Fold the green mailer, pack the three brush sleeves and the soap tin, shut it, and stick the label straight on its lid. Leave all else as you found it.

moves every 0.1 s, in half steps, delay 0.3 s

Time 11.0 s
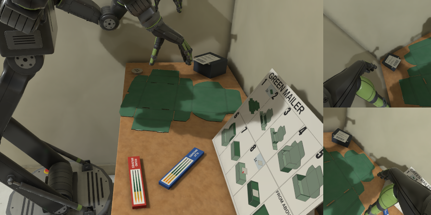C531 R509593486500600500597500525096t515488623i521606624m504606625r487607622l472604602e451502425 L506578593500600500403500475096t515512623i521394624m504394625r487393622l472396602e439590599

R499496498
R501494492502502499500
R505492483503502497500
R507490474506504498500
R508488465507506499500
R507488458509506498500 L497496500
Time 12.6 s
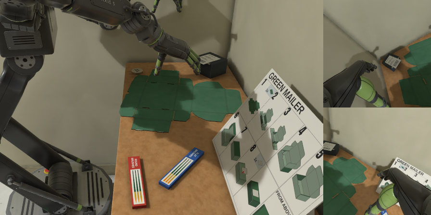C531 R513591463507596526598489516096t515488623i521606624m504606625r487607622l472604602e432520400 L506578593500600500403500475096t515512623i521394624m504394625r487393622l472396602e439590599

R495542522513490494500e496610485 L497498503
R496550529502486496500e505616496
R495556532492482499500e511614507
R493554539486478501500e519614520
R491552549481474502500e526610533
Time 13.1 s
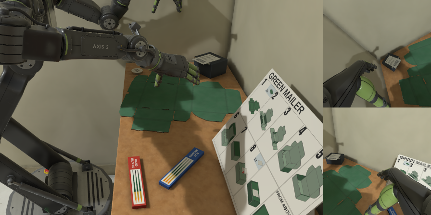C531 R513601465510588547596480518096t515488623i521606624m504606625r487607622l472604602e427546391 L506578593500600500403500475096t515512623i521394624m504394625r487393622l472396602e439590599

R487548560481470502500e534604545
R483538571483466501500e536596553
R479532579484462500500e538590562
R478522585486458499500e541578570
R474514588487454497500e545568577
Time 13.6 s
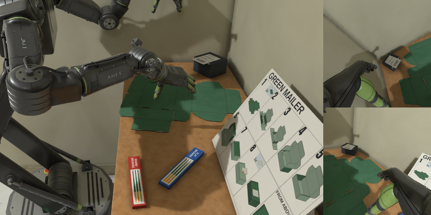C531 R512615474501593538591484538096t515488623i521606624m504606625r487607622l472604602e433576398 L506578593500600500403500475096t515512623i521394624m504394625r487393622l472396602e439590599

R472504590489454496500e544558580
R469498589489454493500e543550584
R468490585490452490500e541540585
R468484581490452490500e540528584
R468480575491454492500e537520583
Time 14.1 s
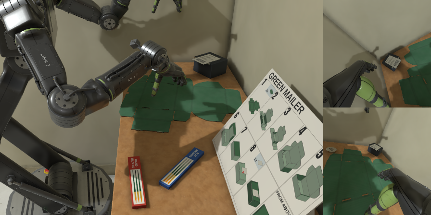C531 R505623499489597521566491575096t515488623i521606624m504606625r487607622l472604602e445597417 L506578593500600500403500475096t515512623i521394624m504394625r487393622l472396602e439590599

R469478569492458491500e532516580
R470476561494460489500e527510571
R470476552494462489500e523504566
R473476546495466491500e521500560
R475478539497472493500e516498551
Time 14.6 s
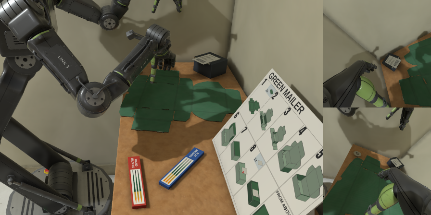C531 R497619520491599508526495596096t515488623i521606624m504606625r487607622l472604602e455604440 L506578593500600500403500475096t515512623i521394624m504394625r487393622l472396602e439589599

R480480532497476493500e513498544
R483484524498482494500e511498535
R487488516499486496500e507498525
R492492509499492498500e505498516
R495494504
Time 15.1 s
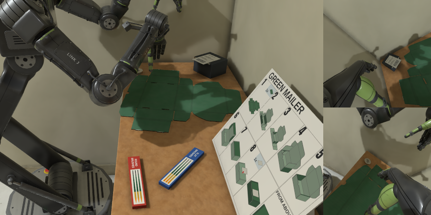C531 R491614531498600501496499600096t515488623i521606624m504606625r487607622l472604602e460605455 L506578593500600500403500475096t515512623i521394624m504394625r487393622l472396602e439589599

R497498500500500500500
hold
hold
hold
hold
R497496500
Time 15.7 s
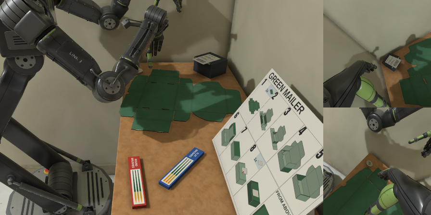C531 R490612534500600500489500599096t515488623i521606624m504606625r487607622l472604602e461604458 L506578593500600500403500475096t515512623i521394624m504394625r487393622l472396602e439590599

hold
R496496498
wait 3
B501496500
B502485500
B504472500
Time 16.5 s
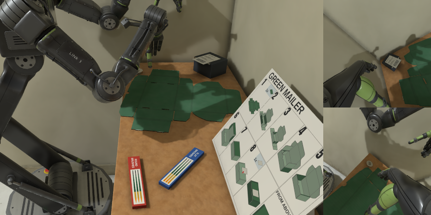C531 R489612534500600500489500599096t515488623i521606624m504606625r487607622l472604602e461604458 L506578593500600500403500475096t515512623i521394624m504394625r487393622l472396602e439590599

B506461500
B507452500
B507446500
B508443500
B508445500
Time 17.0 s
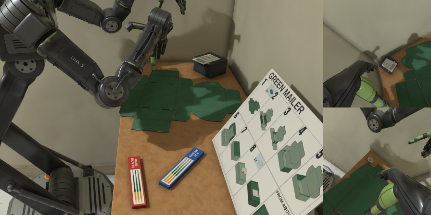C531 R493612524500600500489500599096t515488623i521606624m504606625r487607622l472604602e465604448 L509578584500600500403500475096t515512623i521394624m504394625r487393622l472396602e444589589

B507450500
B506457500
B505467500
B503480500
hold
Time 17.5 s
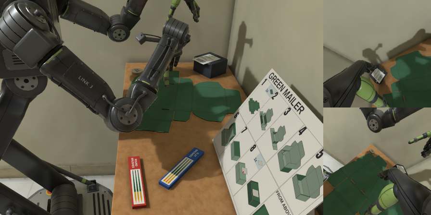C531 R505612496499600500489500599096t515488623i521606624m504606625r487607622l472604602e477604421 L522578555500600500403500475096t515512623i521394624m504394625r487393622l472396602e455590562

hold
hold
hold
hold
hold
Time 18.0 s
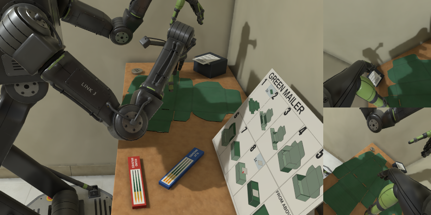C531 R508612488500600500489500599096t515488623i521606624m504606625r487607622l472604602e481604412 L525578548500600500403500474096t515512623i521394624m504394625r487393622l472396602e458590553

hold
R498498501
hold
hold
L483526514500504497500t500494501i500506501m500507500r500507500l500505503e473522530
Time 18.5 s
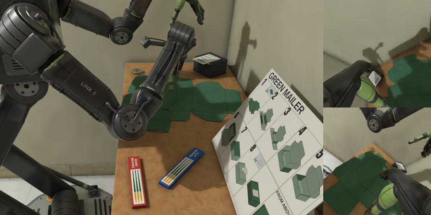C531 R509612487500600500489500599096t515488623i521606624m504606625r487607622l472604602e480604412 L525578547500600500403500475096t515512623i521394624m504394625r487393622l472396602e459590553

L467558529500510497500t500489501i500512501m500512500r500512500l500509505e444548548
L456586544499516496500t500488501i500513501m500512500r500512500l500509504
L450600553499518493500t500494500i500505500m500505500r500505500l501504502
L445606555501518494500t500495500i500503500m500505500r500505500l500502501
L445606555501518494500t500491501i500504500m500503500l500502501
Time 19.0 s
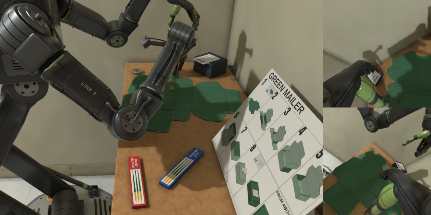C531 R509612487500600500489500599096t515488623i521606624m504606625r487607622l472604602e481605412 L521586551501600500402501480085t515504624i521404626m504403625r488402622l472402606e453595558

L445606555501520494500t500498500i500502500l500502501
L445606553501520494500t500488500i500505500m500503500l500502501
L446604551501518494500t500503500i500499500m500501500
L448604550501518494500t500503500
L454590545501516494500m500499500e421514495
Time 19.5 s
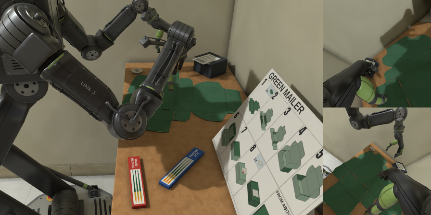C531 R509612488500600500489500599096t515488623i521606624m504606625r487607622l472604602e481604412 L507616567507600500400507498070t515495625i521410626m504409625r488409622l472406608e422614567

L462570536501512494500
L480538519
hold
hold
hold
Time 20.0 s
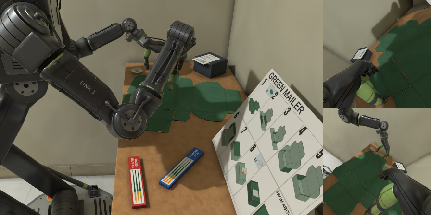C531 R509612488500600500489500599096t515488623i521606624m504606625r487607622l472604602e481604412 L495640579512599499401512512072t515496625i521409626m504409625r488409622l472408608e398619567

hold
hold
L498496494
L498494494
hold
hold
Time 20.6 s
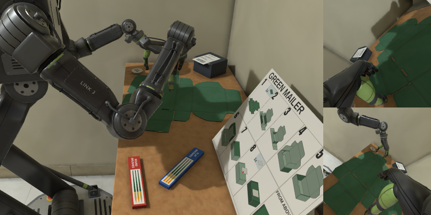C531 R509612488500600500489500599096t515488623i521606624m504606625r487607622l472604602e481604412 L495640579512599499401512512072t515496625i521409626m504409625r488409622l472408608e397619567

L499516498
L497534497
L499536496
L499526496
L501512489
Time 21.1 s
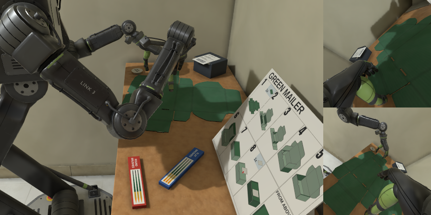C531 R509612488500600500489500599096t515488623i521606624m504606625r487607622l472604602e481604412 L495641579512599499401512512072t515496625i521409626m504409625r488409622l472408608e396619567

L500508477
L495508468500498500500t502500500
L488508460499496498500t505499500
L485506456497496500500t507499500
L482506455497496500500t508499500
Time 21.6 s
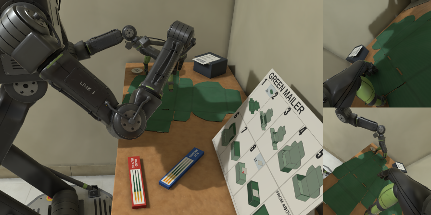C531 R509612487500600500489500599096t515488623i521606624m504606625r487607622l472604602e481604412 L495646576512599499401512512073t511498624i521409626m504409625r488409622l472408608e396620565

L483506454499494498500t509500501
L485506456499494498500
L484506459499494498500t508500501
L484508461
L489508473t508501500
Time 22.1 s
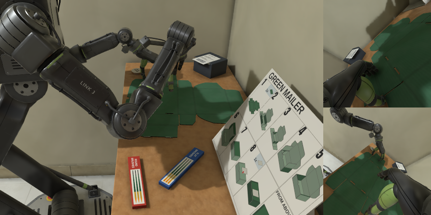C531 R509612488500600500489500599096t515488623i521606624m504606625r487607622l472604602e481604412 L492646567512599500401512508072t512496624i521409626m504409625r488409622l472408608e392623559

hold
hold
hold
L488506479499496498500
L481506464t507502501
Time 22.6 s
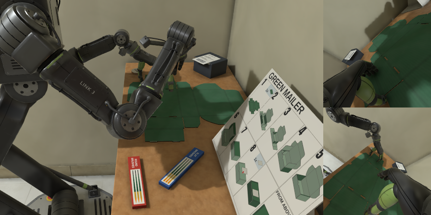C531 R509612487500600500489500599096t515488623i521606624m504606625r487607622l472604602e481604412 L490646560512599500401512506072t515496624i521409626m504409625r488409622l472408608e390625555

L479508458499496498500
L479508458e478510461
L477508459500496500500
L480504462
L485484476499500498500
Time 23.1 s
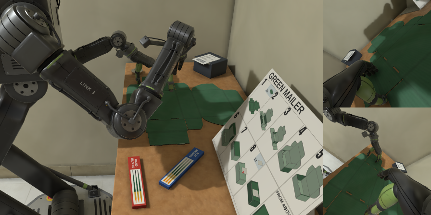C531 R509612487500600500489500599096t515488623i521606624m504606625r487607622l472604602e481604412 L487646555512599500401512504072t516496625i521409626m504409625r488409622l472408608e387626551

L496460495499506498500t503503499
L522452508499526498500t497500499
L547460511500548500500t495499500
L563464514500560500500t495499500
L565462514500562500500t497499500e598462570
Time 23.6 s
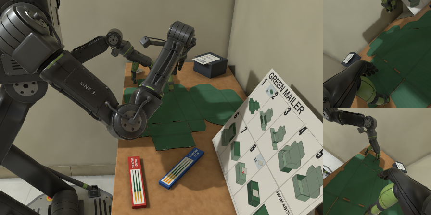C531 R509612487500600500489500599096t515488623i521606624m504606625r487607622l472604602e481604412 L484642548512599500401512505074t521498625i521409626m504409625r488409622l472408608e386627547

L567462513499564498500e603458553
L567462510499562498500e608450541
L578468511499548498500e611448523
L587476509499534498500
L582488506500518500500
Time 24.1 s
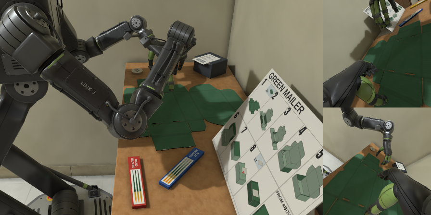C531 R509612488500600500489500599096t515488623i521606624m504606625r487607622l472604602e481604412 L502632552509599493420512559073t515497624i521409626m504409625r488409622l472408608e409618566

L567494503
L536498499
L510498500
hold
hold
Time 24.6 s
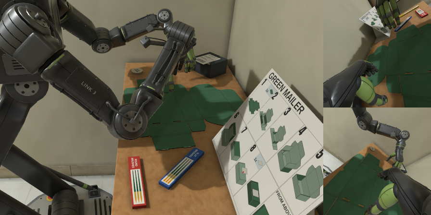C531 R509612488500600500489500599096t515488623i521606624m504606625r487607622l472604602e481604412 L522628553507599490435512575073t515497624i521409626m504409625r488409622l472408608e435605568

hold
L499498498
L499498498
hold
L497498500
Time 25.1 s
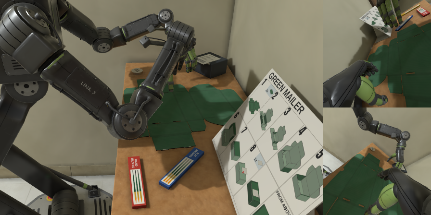C531 R509612487500600500489500599096t515488623i521606624m504606625r487607622l472604602e481604412 L523628554508599491435512575073t515497624i521409626m504409625r488409622l472408608e436605568

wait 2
L499498498
Li500499500m500501500
Lt500504500i499495500m500513497r500507499l501501500
Lt500509500i497490500m501535482r500531490l503519503
Lt500513499i495488499m501541463r502548467l506545491
Lt500511499i495491498m502531455r503540450l507552465
Lm501513468r502520460l503531452
Ll501508464
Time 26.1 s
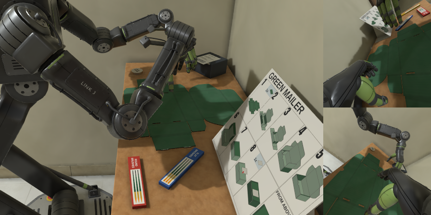C531 R509612488500600500489500599096t515488623i521606624m504606625r487607622l472604602e481604412 L523629554508599491435512575072t515499624i520406626m504418624r488413621l473409608e436605568

Lm500501496l500499485
Lr500500498
R498516501t500510501i500490501m500490500r500490500l500493504 L496518498t500485501i500511502m500500499r500499496l500499497
R498548510t500509502i500495501m500497500r500494500l500496502 L493554498500496500500t500484500
R498580517t500502501i500496501m500497500r500497500 L492578496t500486498i500513500l500499498
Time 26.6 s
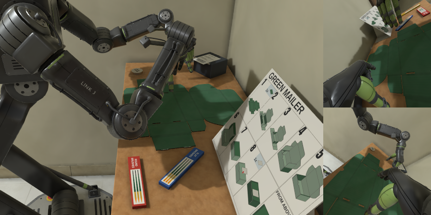C531 R509612488500600500489500599096t515488623i521606624m504606625r487607622l472604602e481604412 L523628554508599491435512575071t515512623i515395624m506456575r490461570l478462564e436605568

R496600521500498500500t500504501i500498500m500499500r500497500l500498501 L495582497t500491493i500511493
R495608522t500519501i500489501m500493500 L499562498t500489485i500511488
R495606522500498497500t500503500i500497500m500496500 L499528498t501490488i501510488
R498590517t500507500i500497500m500497500 Lt500493499i501507498m500500499r500500499l500500499
R498564507t500491498i500504499 Lt499500499i500503493m501500500r501500500l501500500
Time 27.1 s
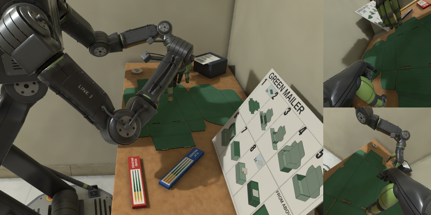C531 R509628491499600500489500599090t515494625i521599626m504601625r487600622l472597606e475610412 L522643553508599491434512574045t515494622i515411624m506456574r490460566l478461560e432609565

R498532501 Lt498500496m500500501r501500500
R499516496 Lt499500493m500500501r500500501
R499516493t500495500 Lt501500496i500499498r499500500
Rt500495500m500502501
Rt499495500m500503501
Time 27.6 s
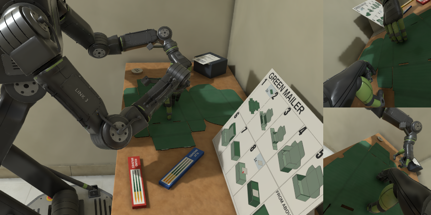C531 R509647495501600500488500599078t515501625i521595625m504595625r488597622l472597606e470614414 L522647553508599491434512574030t515484611i516423609m506456574r491460566l479461559e432610564

Rt499494499
Rm499505501
Rt499494499
Rt499496499m499505501 L500496497
hold
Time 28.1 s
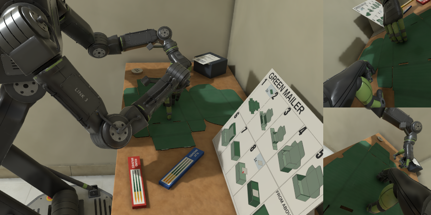C531 R509647496501600500488500599080t516500625i521596625m505593625r488597622l472597606e470614414 L522647553508599491434512574030t516484607i516422608m506456575r490460566l479461560e432610564

Rm499505501
Rm499505502
Rt500499500 L500502500
Rm499506502 L500512500
L500522497
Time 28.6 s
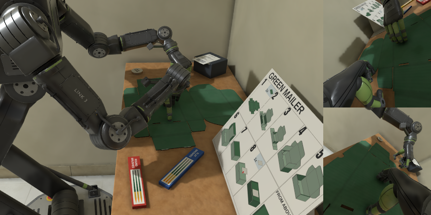C531 R509647495501600501488499599085t515495624i521596625m504595625r488597622l472597606e470615414 L522647553508599491434512574030t516484607i516422608m506456575r490460566l479461560e432610564

Rt500501500m498506501 L501522494
L501514494
L501506492
Rt500501500m498506501 L501502489
Rt500502500 L503502485
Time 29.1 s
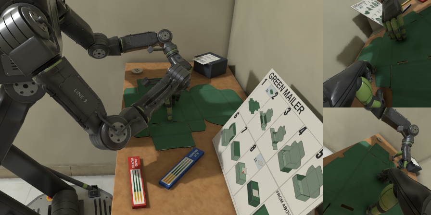C531 R509647495501600502488498599085t515495624i521596625m504595625r488597622l472597606e470615414 L523651553508599491434512574030t516484607i516422608m506456575r490460566l479461560e433610563

L503502485
Rt501502501 L501500489
Rt501503501m498506501 L501498492
L501494492
Rt501504501 L501488492
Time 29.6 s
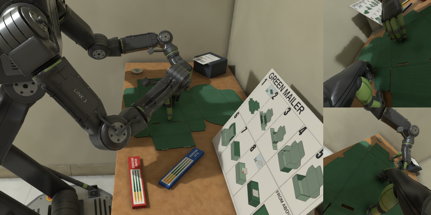C531 R509647495501600502487498599085t514496624i521596625m504596625r488597622l472597606e470615413 L523651551508599492433511574031t515485607i516422608m506456575r490460566l479461560e433610562

Rm498507501 L501478492t502498499
L502472490t503497499
Rt501505501 L503470487
L502470483
L504470479t503497498
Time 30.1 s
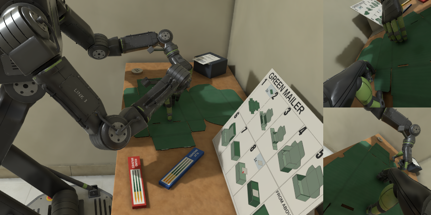C531 R509647495501600502487498599085t515496624i521596625m504596625r488597622l472597606e470615413 L523649550508599491434512574032t514486608i516422608m506456575r490460566l479461560e433610563

Rt501505501m498507501 L504472476
L506474469
R497516497t501506501 L507476464
L508482460
L507488458
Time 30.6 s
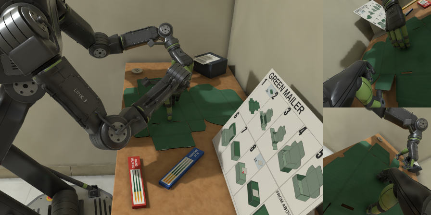C531 R509647495501600502487499599084t515496624i521596625m504596625r488597622l472597606e470615413 L524641548508599491434512574030t516484607i516422608m506456575r490460566l479461560e434609563

Rt502506500 L507494458t501501500
L508502460
L509514454
L510528448t500503501
L511536450500500500500t499504501
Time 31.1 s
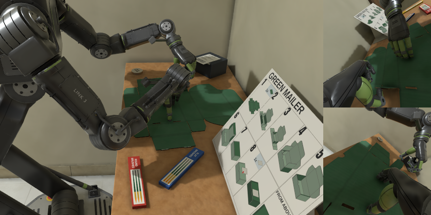C531 R509647495501600501487499599084t514497624i521596625m504597625r488597622l472597606e470614413 L526635539508599491434512574027t517482606i516422608m506456575r490460566l479461560e437609560

Rt502505501m499505501 L512526454
Rm498504501 L508528460t499502500e501504489
L505532465t499501500e501502494
L504536476t499501500e497502497
L502532483e497504497
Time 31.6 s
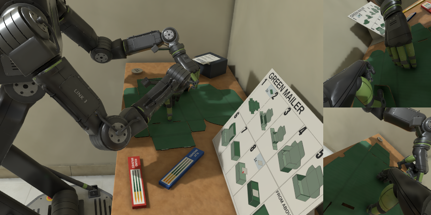C531 R509647495501600502487498599084t515498624i521596625m504597625r488597622l472597606e470615413 L528641526508599491434512574031t517485607i516422608m506456575r490460566l479461560e439611554

L497500503t499500500e497500505
L494464521
Rm498504500 L493450542
L490458554t500499499
Rt502505501m498503500 L487474560t500499500
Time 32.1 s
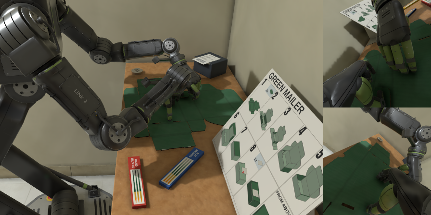C531 R509647495501600502487499599084t515498624i521596625m504597625r488597622l472597606e470615413 L529648520508599491434512574032t516486607i516422608m506456575r490460566l479461560e438612553

Rm498503501 L487484560
L488482551
L492474538
L495480519
Rt501506502 L498492507
